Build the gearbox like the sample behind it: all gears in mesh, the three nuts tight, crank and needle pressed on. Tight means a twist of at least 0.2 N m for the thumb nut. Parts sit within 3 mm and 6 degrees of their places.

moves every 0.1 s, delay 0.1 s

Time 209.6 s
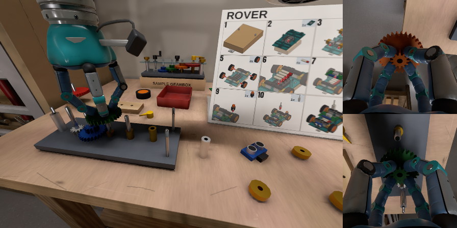C531 R468528301499600501415500447018t500484622i516500622m500516623r484500623e541477299 L397511303500600500574500567019t500516623i516500623m500484623r484500622e359467242 E495531

Rt499515492m495477486 Lt501490495i484498492m505519490r514494493
R500499499t499515492m495477486 Lt501490495i484498492m505519490r514494493
R500500499t499515492m495477486 Lt501490495i484498492m505518490r514494493
R500502499t499515492m495477486e501498500 Lt501490495i484498492m505518490r514494493
R500504500t499515492m495477486 Lt501490495i484498492m505518490r514494493
R500505500t499515492m495477486 Lt501490495i484498492m505519490r514494493
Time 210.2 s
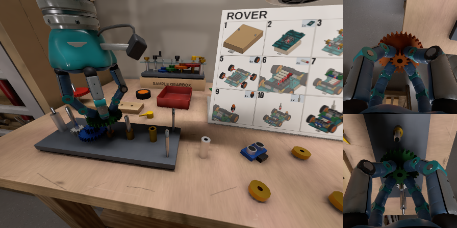C531 R468529301499600501415500447018t500484622i516500622m500516623r484500623e541478299 L397511303500600500574500567019t500516623i516500623m500484623r484500622e359467242 E495531

R500506499t499515492m495477486 Lt501490495i484498492m505519490r514494493
R500505499t499515492m495477486 Lt501490495i484498492m505518490r514494493
R500505499t499515492m495477486 Lt501490495i484498492m505518490r514494493
R499505499t499515492m495477486 Lt501490495i484498492m505519490r514494493
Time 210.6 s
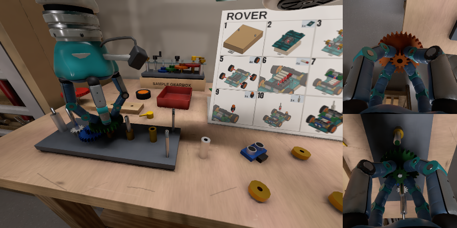C531 R468533301499600501415500447018t500484622i516500622m500516623r484500623e541479298 L397511303500600500574500567019t500516623i516500623m500484623r484500622e359467242 E495531

R499505500t499515492m495477486 Lt501490495i484498492m505519490r514494493
R500503500t499515492m495477486 Lt501490495i484498492m505518490r514494493
R500501499t499515492i481500489m495477486 Lt501490495i484498492m505518490r514494493
Rt499515492m495477486 Lt501490495i484498492m505519490r514494493
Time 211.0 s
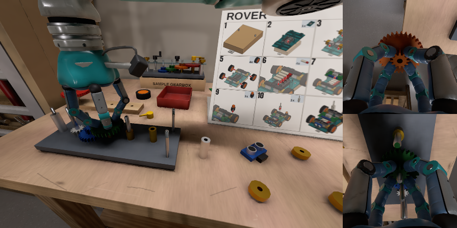C531 R468535302499600501415500447018t500484622i516500622m500516623r484500623e541481298 L397511303500600500574500567019t500516623i516500623m500484623r484500622e359467242 E495531

Rt499515492m494477486 Lt501490495i484498492m505519490r514494493
Rt499515492m494477486 Lt501490495i484498492m505518490r514494493
Rt499515492m494477486 Lt501490495i484498492m505518490r514494493
Rt499515492m494477486 Lt501490495i484498492m505519490r514494493
Rt499515492m494477486 Lt501490495i484498492m505519490r514494493
Rt499515492m494477486 Lt501490495i484498492m505518490r514494493
R500499499t499515492m494477486 Lt501490495i484498492m505518490r514494493
R500500499t499515492m494477486 Lt501490495i484498492m505519490r514494493
R500501499t499515492m494477486 Lt501490495i484498491m505519489r514494493
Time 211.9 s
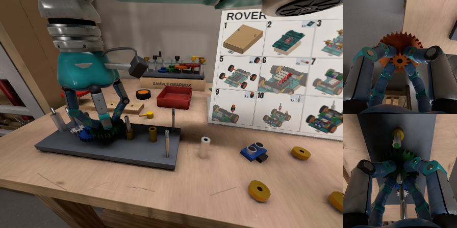C531 R468535301499600501415500447018t500484622i516500622m500516623r484500623e541481298 L397511303500600500574500567019t500516623i516500623m500484623r484500622e359467242 E495531

Rt499515492m494477486 Lt501490495i484498492m505518490r514494493
R500500499t499515492m494477486 Lt501490495i484498492m505518490r514494493
Rt499515492m494477486 Lt501490495i485498493m505518490r514494493
Rt499515492m494477486 Lt501490495i485498493m505518490r514494493
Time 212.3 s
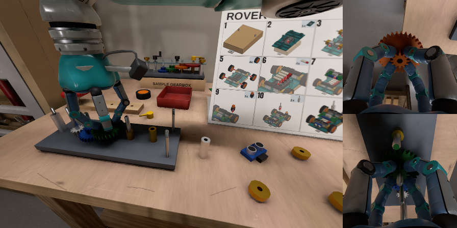C531 R468536301499600501415500447018t500484622i516500622m500516623r484500623e541481298 L397511303500600500574500567019t500516623i516500623m500484623r484500622e359467242 E495531

Rt499515492m494477486 Lt501490495i484498492m505518490r514494493
Rt499515492m494477486 Lt501490495i483498491m505518490r513494493
Rt499515492m494477486 Lt501490495i483498491m505518490r513494493
Rt499515492m494477486 Lt501490495i484498492m505518490r514494493
Rt499515492m494477486 Lt501490495i485498492m505518490r514494493
R500498498t499515492m494477486 Lt501490495i484498492m505518490r514494493
R500499499t499515492m494477486 Lt501490495i484498492m505518490r514494493
